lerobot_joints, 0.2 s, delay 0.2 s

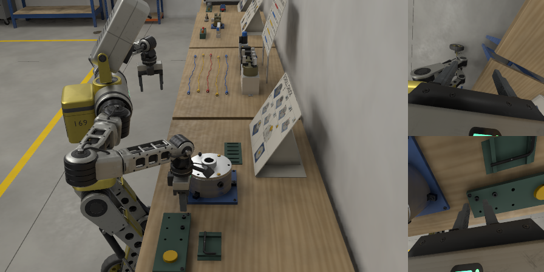R joints 80 114 -84 134 91 -84 38, 226 -421 81, 0 0 -100, -30 -95 0, 30. L joints 125 102 -101 139 -77 110 -53, 234 358 165, 0 0 -100, 100 -7 0, 80. Torso joints 404. Base. Camera 51 -1472 912, 20 85 -48, 97 -24 -2
{"right_j1.pos": 79.6, "right_j2.pos": 113.8, "right_j3.pos": -84.3, "right_j4.pos": 134.0, "right_j5.pos": 90.5, "right_j6.pos": -84.4, "right_j7.pos": 37.6, "right_grip.pos": 28, "left_j1.pos": 124.8, "left_j2.pos": 102.2, "left_j3.pos": -101.1, "left_j4.pos": 139.4, "left_j5.pos": -76.6, "left_j6.pos": 110.2, "left_j7.pos": -53.4, "left_grip.pos": 73, "t1.pos": 404.0, "forward.pos": 0.0, "left.pos": 0.0, "turn_left.pos": 0.0}

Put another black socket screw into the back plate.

{"right_j1.pos": 77.6, "right_j2.pos": 119.9, "right_j3.pos": -87.6, "right_j4.pos": 128.6, "right_j5.pos": 89.4, "right_j6.pos": -79.7, "right_j7.pos": 26.2, "right_grip.pos": 28, "left_j1.pos": 124.8, "left_j2.pos": 102.2, "left_j3.pos": -101.1, "left_j4.pos": 139.4, "left_j5.pos": -76.7, "left_j6.pos": 110.2, "left_j7.pos": -53.4, "left_grip.pos": 73, "t1.pos": 404.0, "forward.pos": 0.1, "left.pos": 0.0, "turn_left.pos": 0.0}
